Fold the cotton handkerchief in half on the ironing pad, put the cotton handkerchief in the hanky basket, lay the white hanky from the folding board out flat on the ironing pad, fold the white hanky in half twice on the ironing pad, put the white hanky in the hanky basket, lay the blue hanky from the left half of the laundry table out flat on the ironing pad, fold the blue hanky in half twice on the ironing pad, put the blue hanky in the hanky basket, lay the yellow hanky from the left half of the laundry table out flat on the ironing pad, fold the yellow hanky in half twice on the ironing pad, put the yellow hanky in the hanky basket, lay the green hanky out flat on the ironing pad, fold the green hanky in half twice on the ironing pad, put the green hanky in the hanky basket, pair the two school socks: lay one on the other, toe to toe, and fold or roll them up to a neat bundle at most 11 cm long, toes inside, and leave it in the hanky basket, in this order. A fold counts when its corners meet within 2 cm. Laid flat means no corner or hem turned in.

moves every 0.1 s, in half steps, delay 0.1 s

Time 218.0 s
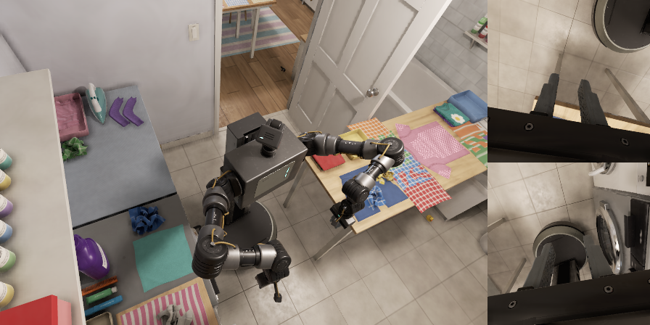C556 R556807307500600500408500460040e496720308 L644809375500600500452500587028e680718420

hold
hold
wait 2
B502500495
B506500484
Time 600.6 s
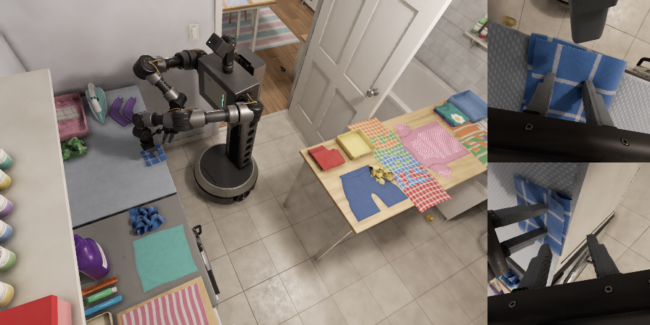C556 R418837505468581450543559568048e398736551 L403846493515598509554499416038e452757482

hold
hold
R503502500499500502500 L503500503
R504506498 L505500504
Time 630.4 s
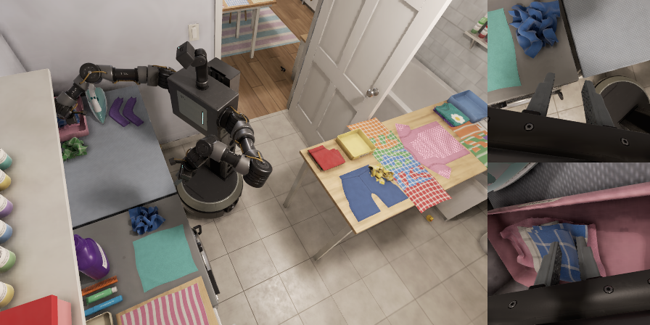C556 R273837544477585548536553423022e327751548 L449792417450587494504509600038e540738400

R495512508500500500495
R500508502
R502506496500500500495
R502504494500500500504
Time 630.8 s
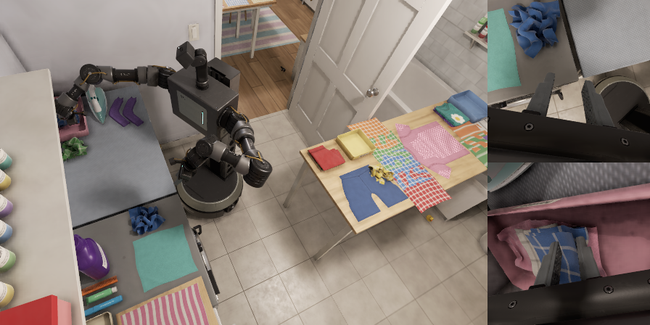C556 R272839545477585548536553423017e327752548 L449792417450587494504509600038e540738400

R502504494500500500504
R502502496
R502500498500500500497
hold
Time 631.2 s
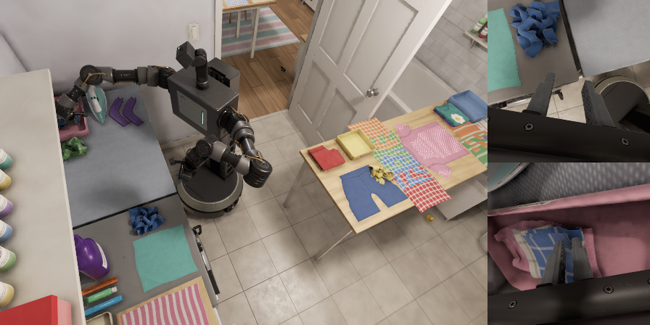C556 R273840544477585548536553423005e327753548 L449792417450587494504509600038e540738400

R500500502500500500497
R500500502
hold
hold
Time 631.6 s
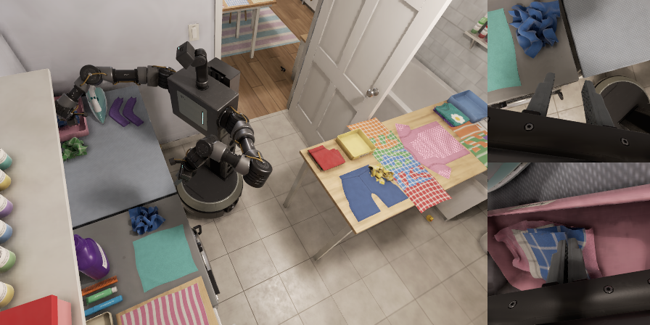C556 R273840544477585548536553423002e327753548 L449792417450587494504509600038e540738400

R502500498
R504498496500500500504
R504498496
R506498494
R506498494
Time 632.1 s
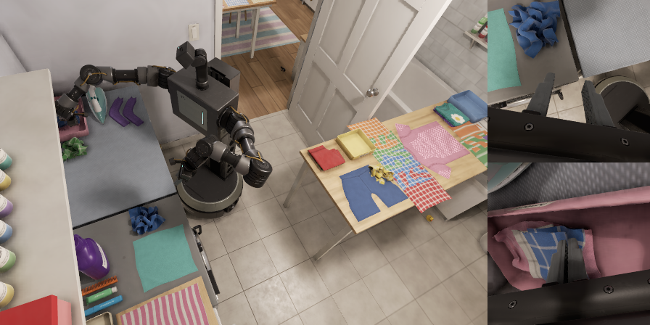C556 R273840544477585548536553423002e327753548 L449792417450587494504509600038e540738400

R506498494
hold
R502498498
R502500498
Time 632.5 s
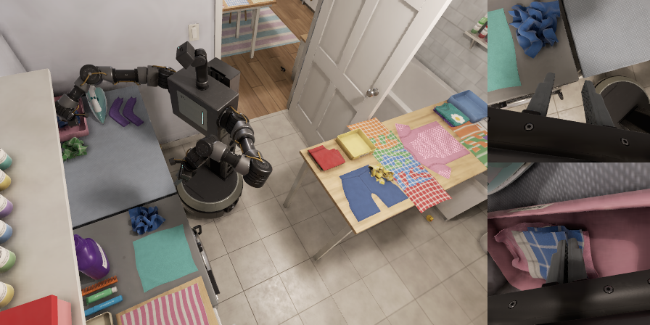C556 R274840543477585548536553423002e327752547 L449792417450587494504509600038e540738400

hold
R500500500
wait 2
R500498500
R500494500
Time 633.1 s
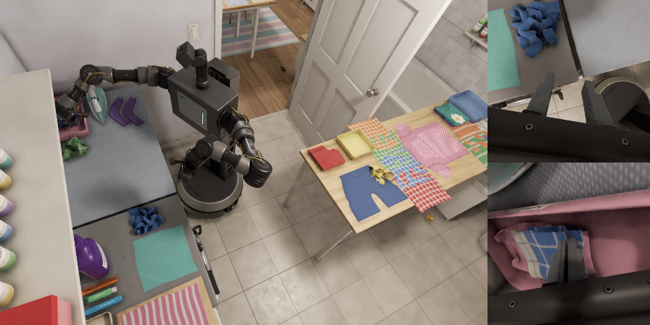C556 R275840543477585548536553423002e327752547 L449792417450587494504509600038e540738400

R500490500e502488494
R502490500
R502490498
R502492498
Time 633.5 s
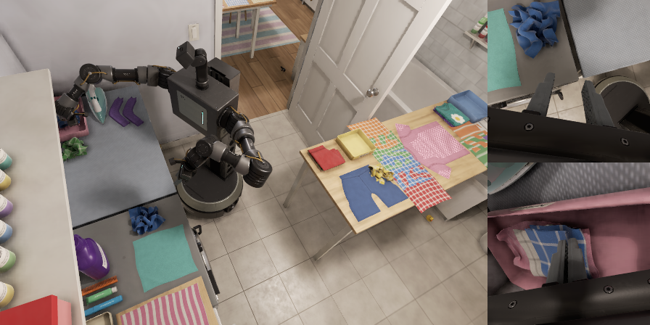C556 R275838542477585548536553423002e327750547 L449792417450587494504509600038e540738400

R502496498
R502498498
hold
hold
hold
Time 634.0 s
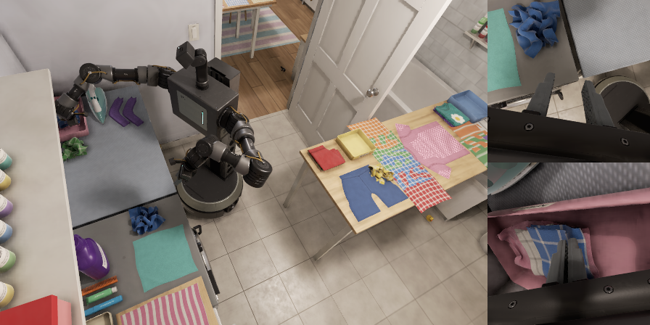C556 R275837542477585548536553423002e328750547 L449792417450587494504509600038e540738400

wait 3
R502500500
R502500500500500500515
R502502496500500500512
R502504494
hold
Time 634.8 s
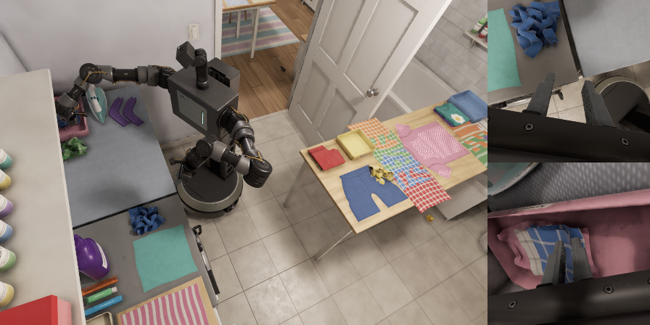C556 R275838541477585548536553423016e328750546 L449792417450587494504509600038e540738400

hold
R502500498494500496500
R504498498486500493506
R504498496477500490500
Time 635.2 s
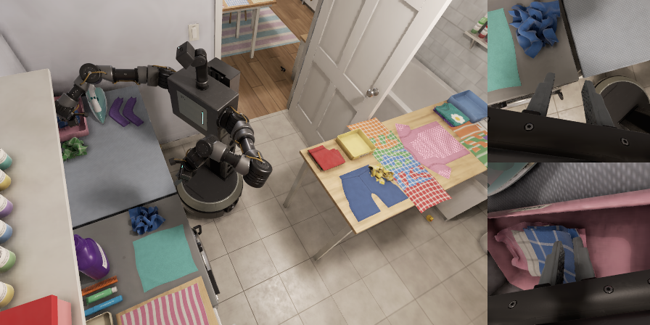C556 R276838541479587545537550422014e328750547 L449792417450587494504509600038e540738400

R506498496473500488508
R506500496471500486500
R504500494471500486500
R504506494471500486500
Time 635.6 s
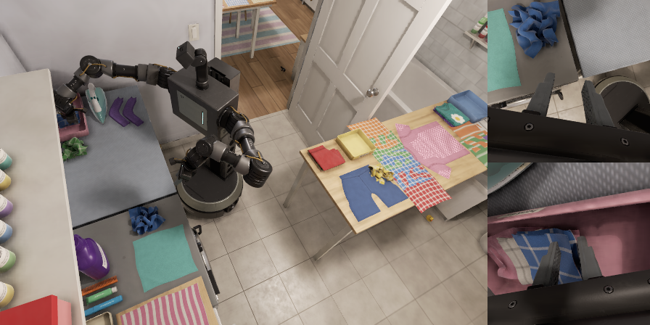C556 R277838540487595528540531414024e326748558 L449792417450587494504509600038e540738400

R504508496471500486500e494516558
R502510496469500486500
R502512496471500486500
R504514496479500490500
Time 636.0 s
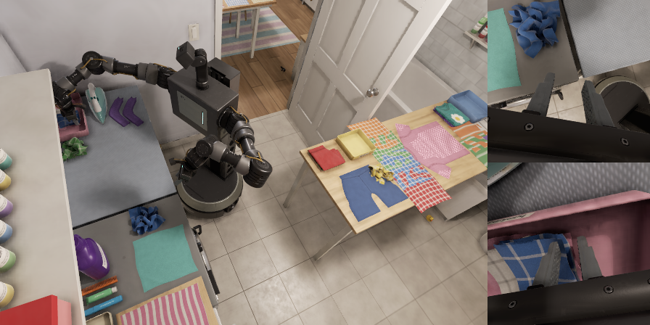C556 R277839539496600507542508410024e325750569 L449792417450587494504509600038e540738400

R504516494484500493500
R504518494
R502516496
R502512498e498516502
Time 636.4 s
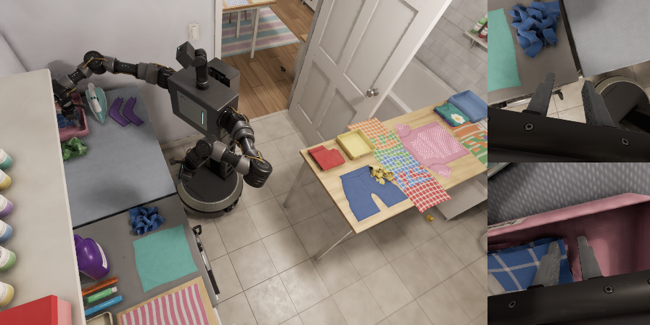C556 R278843538501600498542498409024e325753574 L449792417450587494504509600038e540738400

hold
R500488502
R502470500
R510454499506494506500
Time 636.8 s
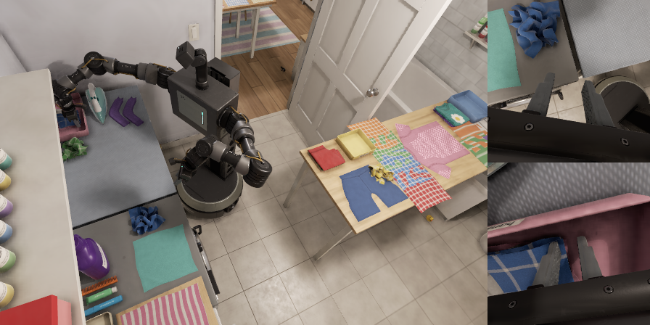C556 R278842538501600498542498409024e324755575 L449792417450587494504509600038e540738400

R516444497513488511500
R520440496517484515500e508454501
R522440496519482515500
R524440496519482517500
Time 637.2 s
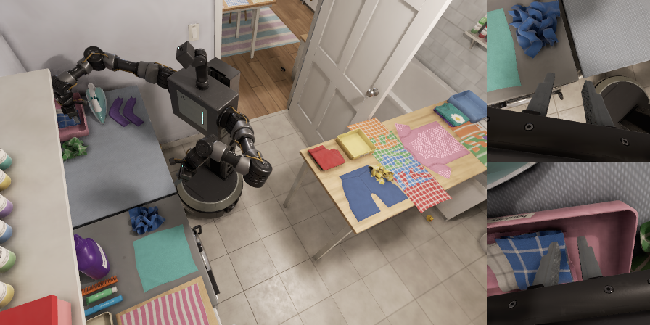C556 R282831537492599506550510414024e325748576 L449792417450587494504509600038e540738400

R524442496519480517500
R524444502519480519500e514450499
R523446510517480519500e518444505
R523450518515480519500e517452515
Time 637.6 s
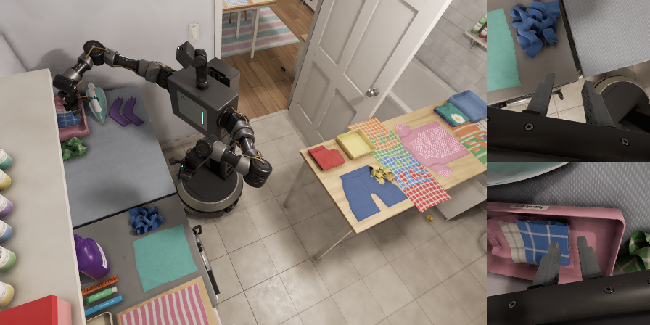C556 R286819537477596517559528424024e328739576 L449792417450587494504509600038e540738400

R520458522511482517500e516460521
R515470519509486513500e513470517
R509482515505492508500e509478509
R504492506
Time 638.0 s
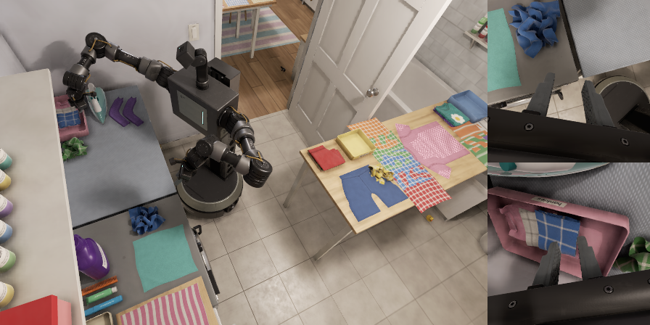C556 R290811541465591521563540434024e331730580 L449792417450587494504509600038e540738400

hold
hold
hold
R513492493498492500500
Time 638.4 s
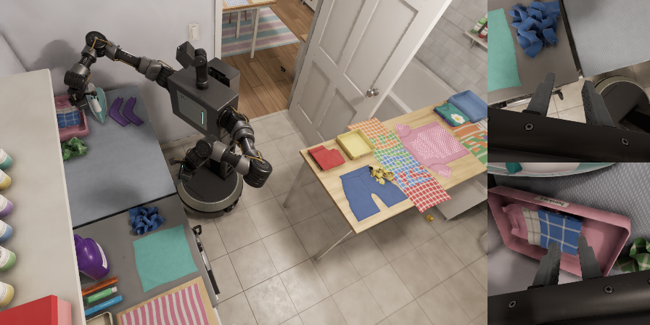C556 R290811541464591521563541434024e332729581 L449792417450587494504509600038e540738400

R527484482496482500500
R542476471492474501500
R553472466488470501504
R557470464488466499500
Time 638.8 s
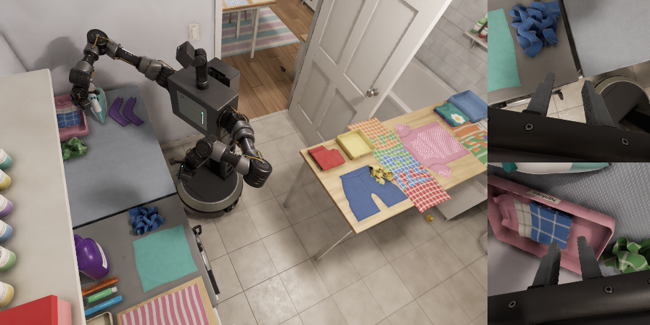C556 R297807537461591512572539442024e333728584 L449792417450587494504509600038e540738400

R559470464488464497500
R559470460488466497500e510494531
R561472457486466497500e512490525
R568476451486466497500
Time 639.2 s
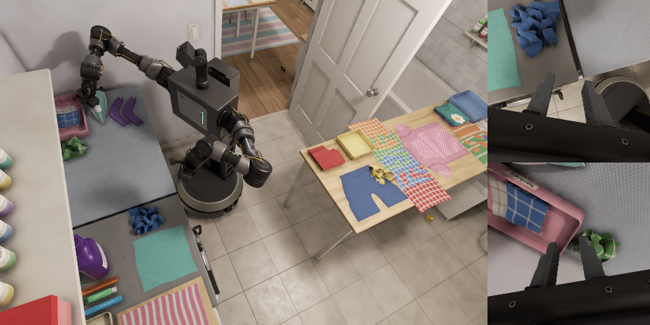C556 R310800528461592492586533460028e335726592 L449792417450587494504509600038e540738400

R574480445486466493504
R579484440487466491500
R581488434487468489500e503486486
R586490430487468489500e504482478
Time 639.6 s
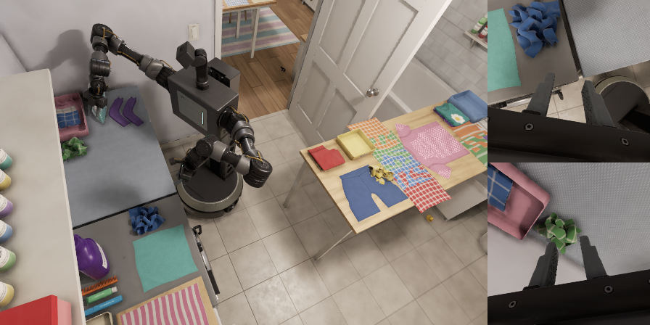C556 R324797517468592477594527477032e336725592 L449792417450587494504509600038e540738400

R586490430489468487500e500486474
R588490430487466487500e494500471
R590490431487466487500e490506467
R588490430487466487500
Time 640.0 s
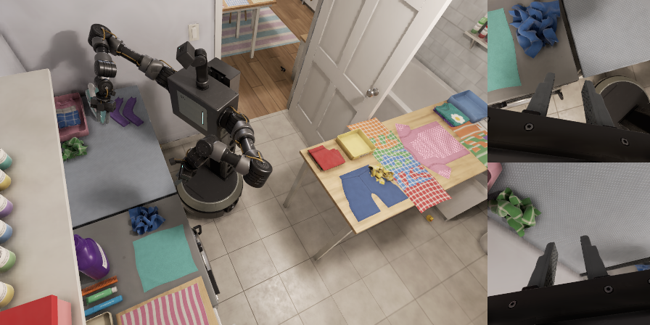C556 R342795503482591463598518497032e336722587 L449792417450587494504509600038e540738400

R590488431487466487500
R583488434487468487500
R572490443489474489506
R553492458491480491500
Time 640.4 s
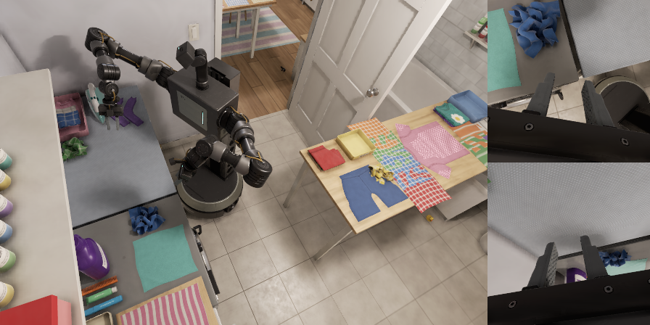C556 R360792488500588453597511520032e335722577 L449792417450587494504509600038e540738400

R538496471492486493500e502496480
R519498483496492496500e501496490
hold
hold
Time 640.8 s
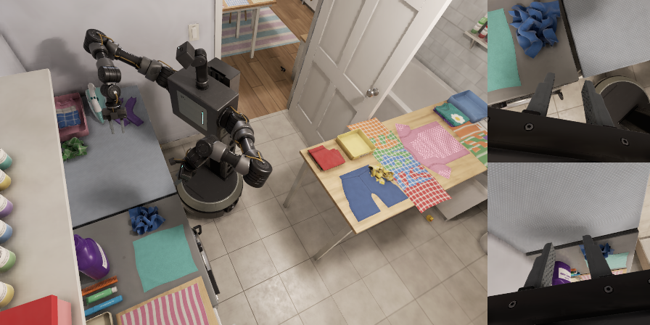C556 R365792484506587450596509526038e335721574 L449792417450587494504509600038e540738400

hold
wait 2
E506500
E525501
E554502
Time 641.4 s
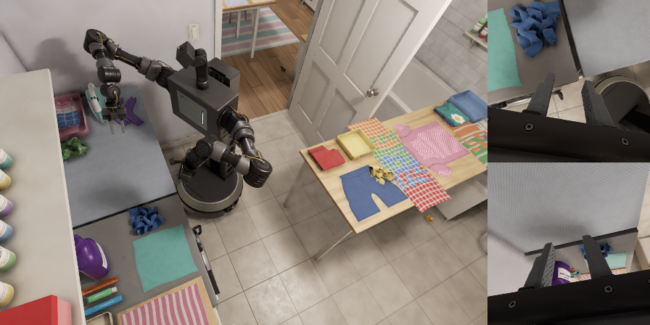C556 R365792484506587450596508526038e335722574 L449792417450587494504509600038e540738400

E586502
E616503
E638503
E652504
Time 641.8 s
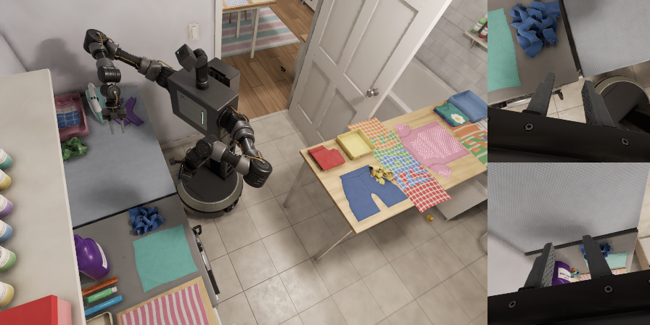C556 R365792484506587450596508526038e334722574 L449792417450587494504509600038e540738400

E656504
E652504
E637503
E614503
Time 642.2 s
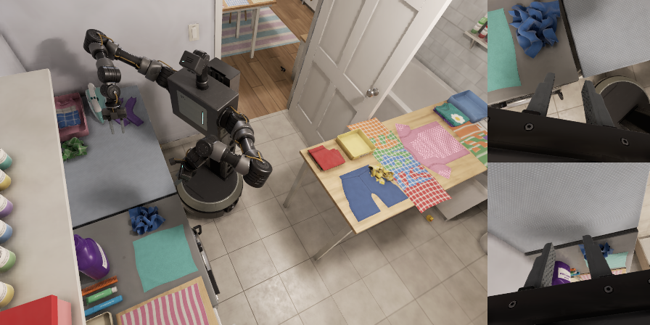C556 R365792484506587450596508526038e334722574 L449792417450587494504509600038e540738400

E583502
E549501
hold
hold
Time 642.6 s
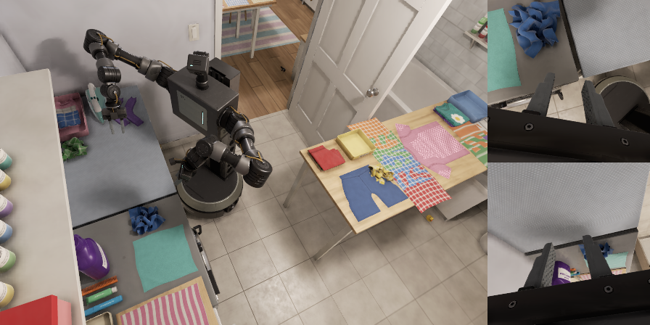C556 R365792484506587450596508526038e334722574 L449792417450587494504509600038e540738400

hold
hold
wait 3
B500500505
B500500513
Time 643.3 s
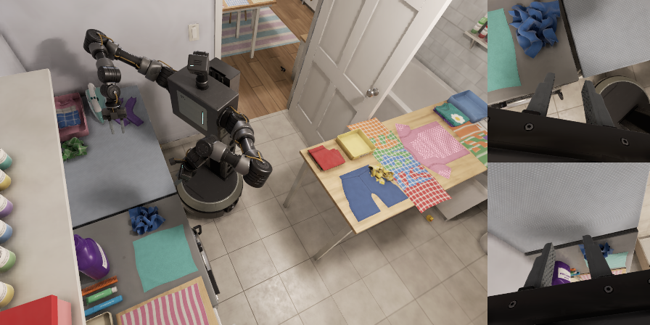C556 R365792484506587450596508526038e334722573 L449792417450587494504509600038e541738400

B500500522
B500500532
R504498498 L504500498 B500500541
B500500548
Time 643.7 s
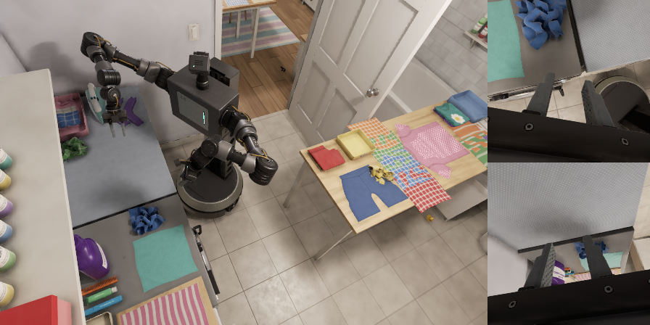C556 R370792476510586451594508534038e332722560 L459792415451587490496509600038e553738406

B500500554
B500500561
R500500500 B500500568
L502500500 B500500573
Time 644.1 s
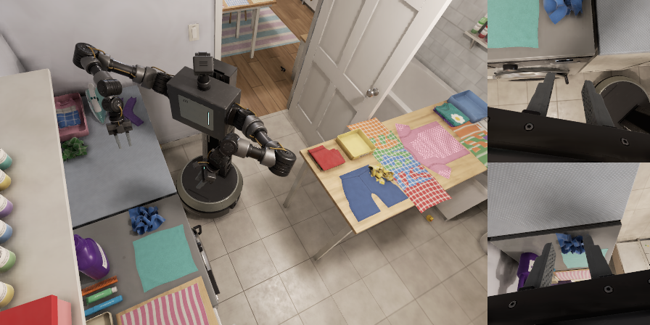C556 R381792460517587453588508547038e331721541 L478792413453587483482509598038e570738417

R502500498 B500500577
B500500580
B500500581
B501500581
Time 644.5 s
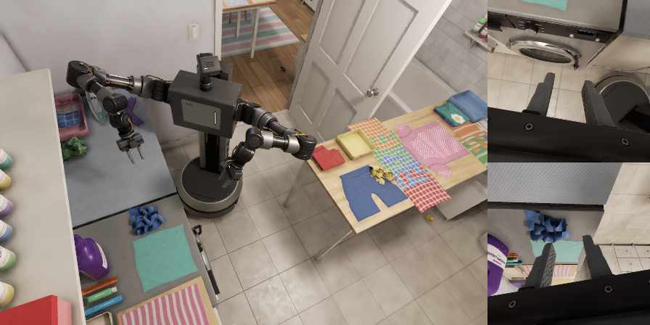C556 R403792439527587458575508566038e336721506 L508792416458587473460509591038e597738441

B501500583
L502500501 B500500580
B500500577
B500500574
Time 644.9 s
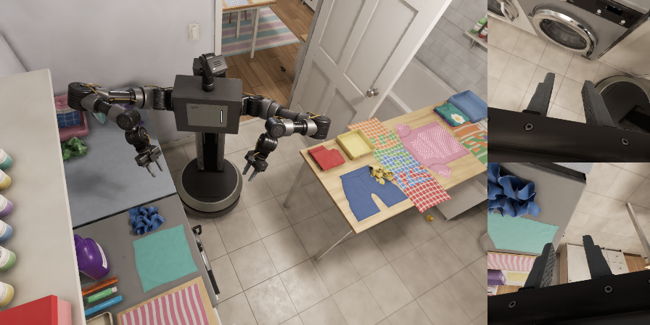C556 R434792422538587467554508584038e353721465 L542792428467587463436509577038e622739480

B500500571
B500500564
L497500500 B500500557
B500500551
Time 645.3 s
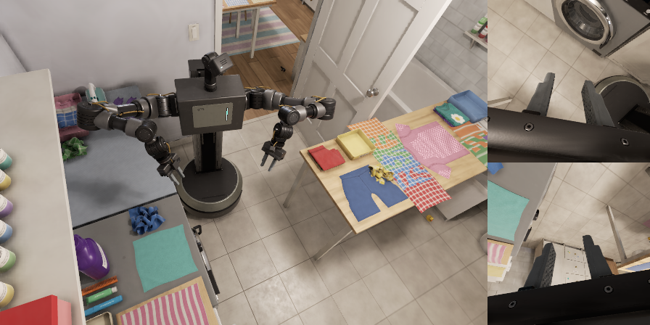C556 R457792416543587474538508592038e367721446 L561792442474587457424509564038e630739503

B500500543
B500500535
R497500500 L499500498 B500500526
R496500501 B500500517
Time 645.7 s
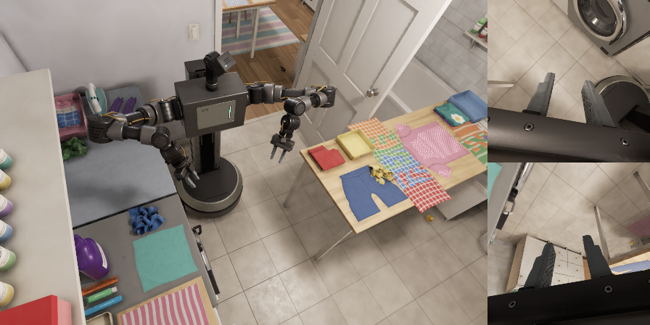C556 R474792414546587480525508596038e381721432 L574792454480587454416509553038e634738524

L496498498 B500500508
B503500503
B509500505
L501502497 B516500510
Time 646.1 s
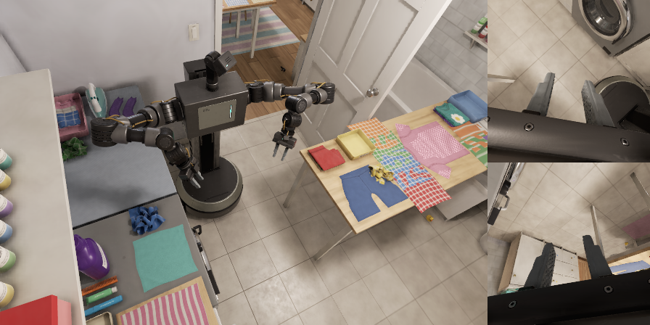C556 R478792413547586482522509597038e386721427 L577791456482587453414509550038e635738528

L504504495 B524500515
B531500520
L503502498 B537501525
B543501529
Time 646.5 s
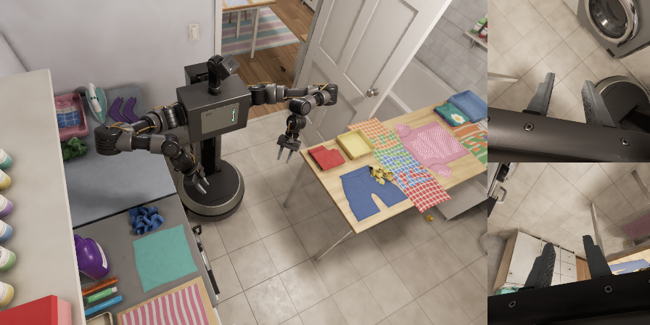C556 R487792405548586484518509598038e393722416 L584792451484587453412509547038e639738525

B549501531
B554502534
R503502496 B559502539
B563502539
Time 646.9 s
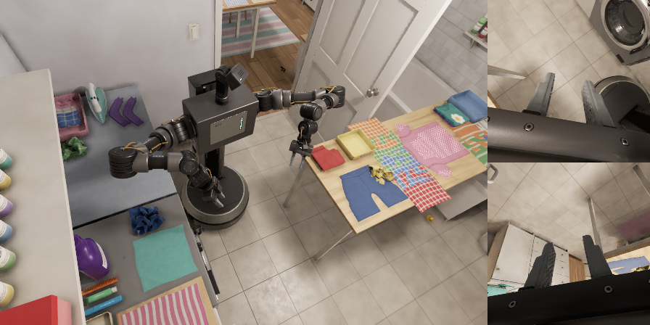C556 R509792387549586488509509599038e415722389 L601791443489587451408509538038e649738522

B566502540
B570503544
L503500501 B571503546
B571503545
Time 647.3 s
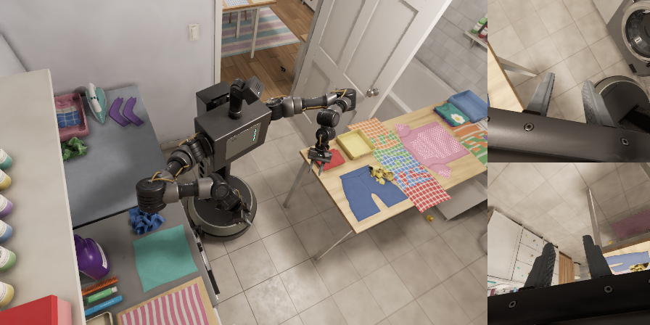C556 R546792364550586496494508599038e458722349 L629792432496587450403509524038e667738517

B572503545
B572503545
B570503544
B568503543
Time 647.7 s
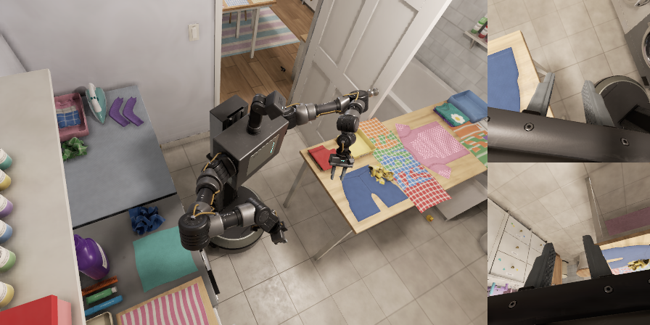C556 R580792349550587502482508598038e488722326 L654792427502587450401509512038e679738516

B565503540
B562503538
B558502536
B553502532
